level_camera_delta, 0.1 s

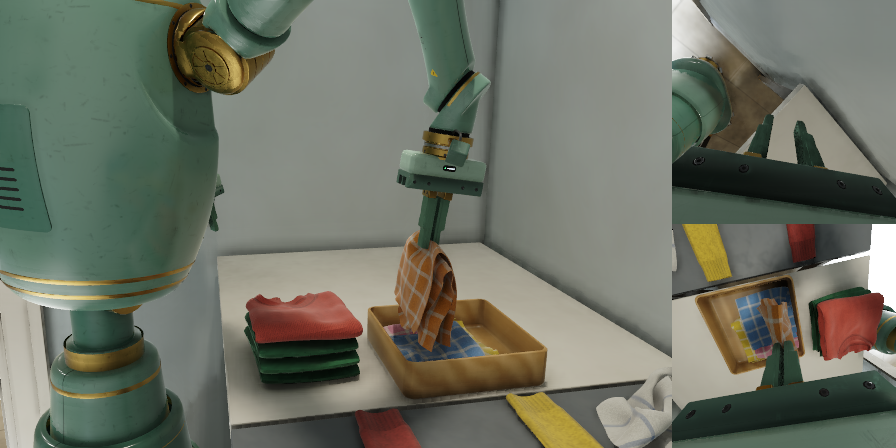R 134 227 840, -15 99 -3, -96 -15 -22, 3. L -288 335 1318, 14 95 27, 69 -29 66, 30. Base. Camera 1222, 0 24 97, 100 -1 0

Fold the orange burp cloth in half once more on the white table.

R501499500500505500501 L500500500
